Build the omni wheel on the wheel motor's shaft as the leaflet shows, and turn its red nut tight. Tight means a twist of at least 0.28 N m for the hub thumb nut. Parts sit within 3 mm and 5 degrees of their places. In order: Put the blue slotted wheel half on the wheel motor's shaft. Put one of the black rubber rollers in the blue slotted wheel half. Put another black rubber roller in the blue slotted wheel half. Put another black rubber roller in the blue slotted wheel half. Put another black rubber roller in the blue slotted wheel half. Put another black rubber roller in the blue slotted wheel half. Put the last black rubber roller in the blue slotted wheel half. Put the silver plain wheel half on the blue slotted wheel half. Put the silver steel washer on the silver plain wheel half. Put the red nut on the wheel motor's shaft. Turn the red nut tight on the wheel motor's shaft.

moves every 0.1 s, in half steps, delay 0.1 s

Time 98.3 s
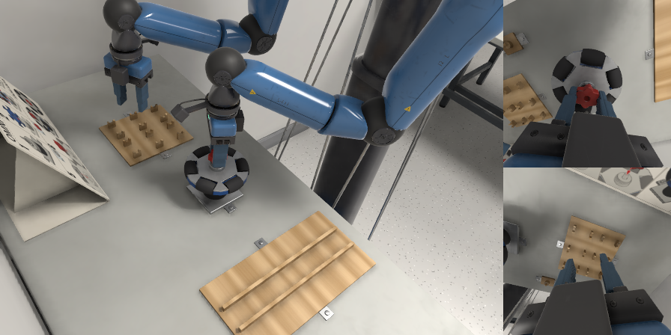C545 R448665456500600500406500534046e519627487 L502668420499600499515499401037e580625413

L501500499499418501500
L500500500500394500500
L500500500500390500500
L500500500500390503500
L500500500500392503500
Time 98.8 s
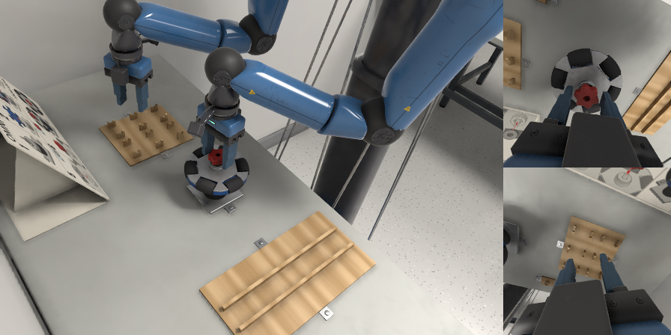C545 R448665456500600500406500534046e519627487 L502668420500600498582499442051e580625413

L500500500501392501500
L500498500501390501500
L501498501500390500500
L501498501499390501500
L500500500500392503500
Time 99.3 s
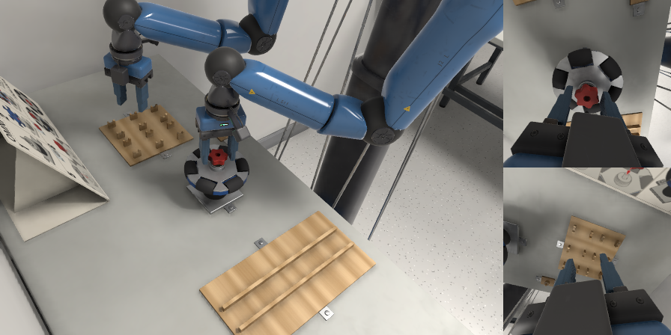C545 R448665456500600500406500534046e519627487 L502668420500600498591501541051e580625413

L500500500501392501500
L500500500501390501500
L500500500500390503500
L500500500500390503500
L500498500501392501500
